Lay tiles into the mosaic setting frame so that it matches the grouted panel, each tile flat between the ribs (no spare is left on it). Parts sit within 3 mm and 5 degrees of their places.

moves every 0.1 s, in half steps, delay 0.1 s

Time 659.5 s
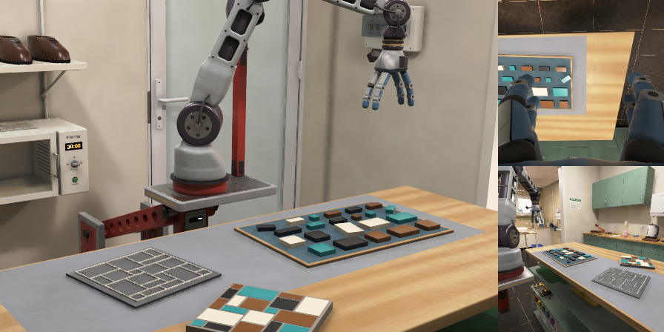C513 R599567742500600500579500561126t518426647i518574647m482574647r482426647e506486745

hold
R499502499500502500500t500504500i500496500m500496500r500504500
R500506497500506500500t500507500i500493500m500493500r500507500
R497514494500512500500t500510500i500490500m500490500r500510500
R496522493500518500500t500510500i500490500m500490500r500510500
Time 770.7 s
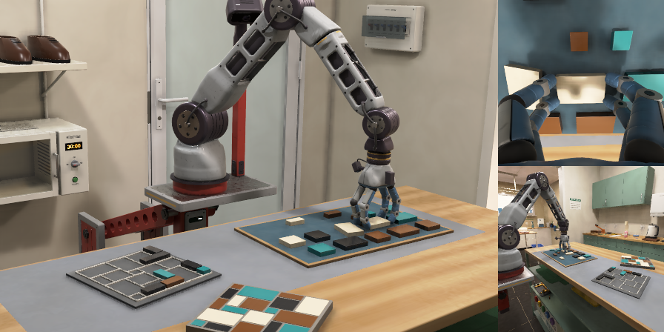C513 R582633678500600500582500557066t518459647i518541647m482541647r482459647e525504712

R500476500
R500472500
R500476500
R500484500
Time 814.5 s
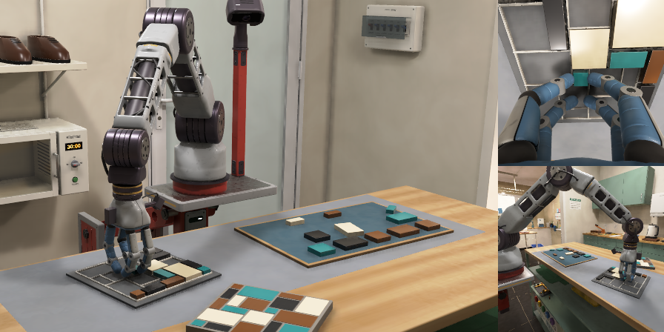C513 R439634588500600500574500433017t518484647i518516647m482510645r482488645e452517665

Ri500496499
Rt500504498i500494498m500499500r500501500
Rt500506498i500493498m500497499r500503499
R501500501i500492498
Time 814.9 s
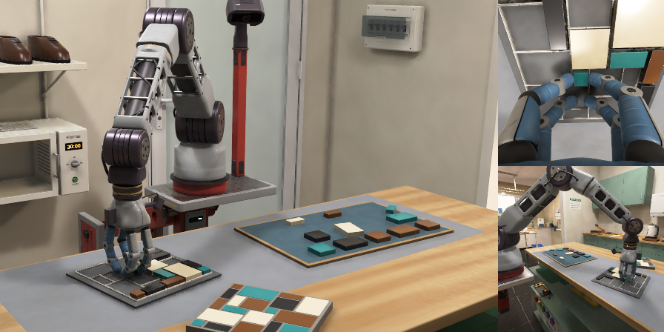C513 R439634588500600500574500433017t518484646i518517647m482510645r482488645e452517665

Ri500491497m500497499r500503499
Ri500492497
Rt500504499i500493498m500501500r500499500
Rt500503499i500495499m500503501r500497501
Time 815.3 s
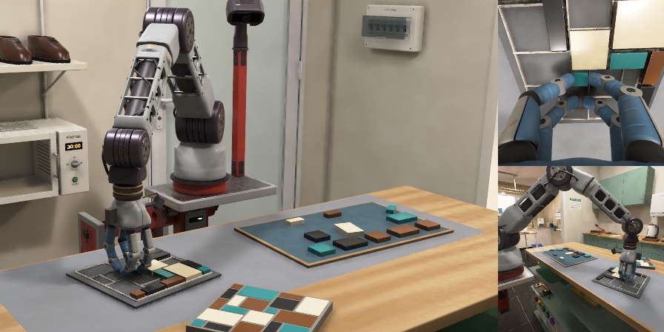C513 R440634588500600500574500433016t518484646i518516647m482508644r482491644e452517665

Ri500496499r500496501
Rt500502499i500498499m500501500r500499500
Rt500501500i500499500m500498500r500502500
Rt500499500i500500499m500498499r500502499
Ri500501500m500499500
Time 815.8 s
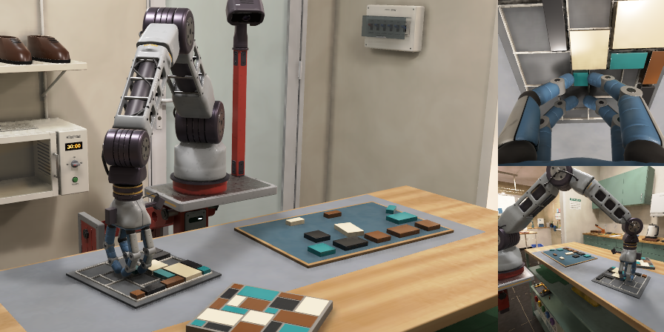C513 R440634588500600500574500433018t518483647i518517647m482510645r482488645e452517665

Rt500499500m500501500r500499500
Rt500499500i500501500m500502500r500498500
Rt500495500i500504500m500506501r500494501
Rt500496500m500509501r500492501
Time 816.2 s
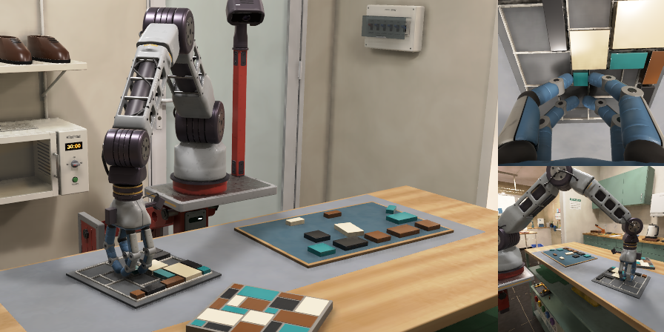C513 R440634588500600500574500433020t518482647i518518647m482510645r482489644e452517665

Rt500498500m500509502r500492502
Rm500507501r500494501
Rm500505501r500496501
hold
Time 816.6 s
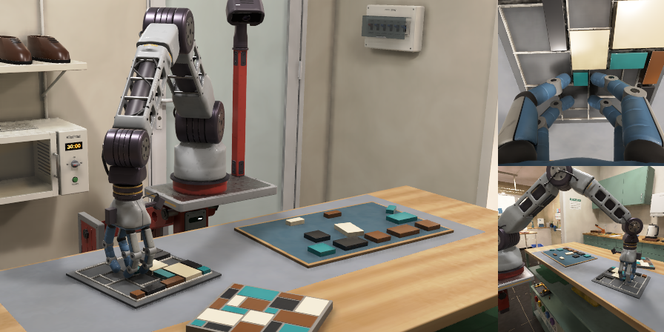C513 R440634588500600500574500433027t518479647i518522647m482518646r482481646e452517665

hold
hold
R499492501t500497499i500503499m500503500r500497500
R499482501t500493499i500506499m500507500r500493500
R500466500t500490500i500509500m500510500r500490500
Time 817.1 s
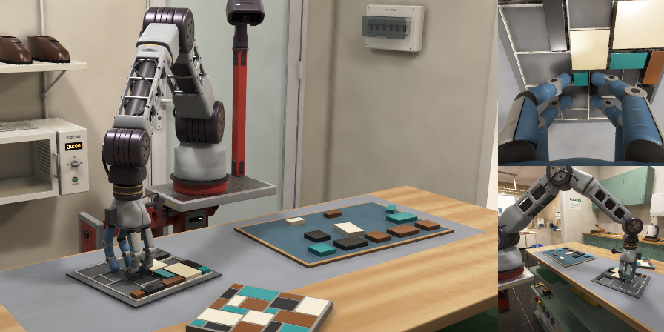C513 R439633588500600500574500433029t518477647i518523647m482522646r482478646e452516666

R503456500t500489500i500511500m500511500r500488500
R521452511t500491500i500510500m500510500r500490500
R543458520m500506500r500494500
R568476532500502500500
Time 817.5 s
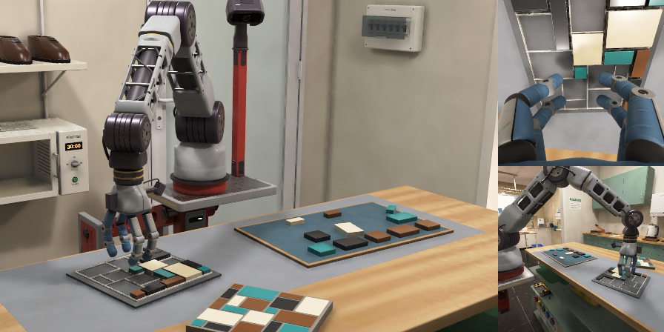C513 R442623590500600500574500433053t518465646i518534646m482534647r482466646e455510671

R585494541500504500500
R593500544501504499500
R595500545501504499500
R595500545500504500500
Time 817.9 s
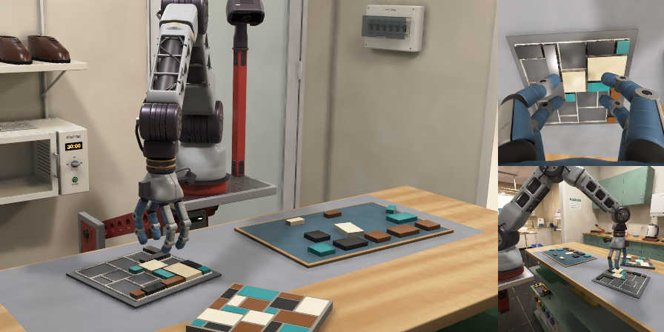C513 R458622597500600500573500431057t518464646i518536646m482535647r482465646e461505675

R593498547500504500500
R593500544501504499500
R595500545501504499500
R595502545500504500500
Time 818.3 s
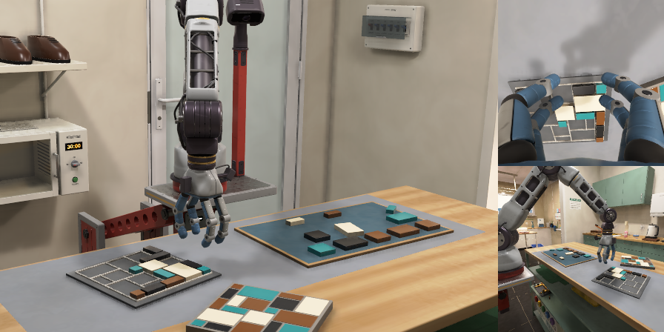C513 R480622608500600500570500429057t518464646i518536646m482535647r482465646e473500682

R593500547500504500500
R595500545501504499500
R596498544501504499500
R595500545501504499500
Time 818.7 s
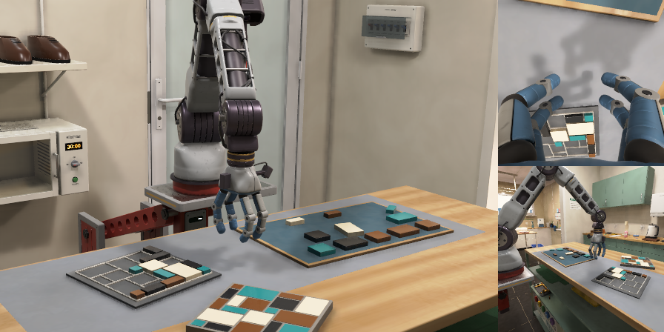C513 R498622617499600500568500427057t518464646i518536646m482535647r482465646e480498687

R593500547500504500500
R593500547500504500500
R595500545501504499500
R593498544500504497500
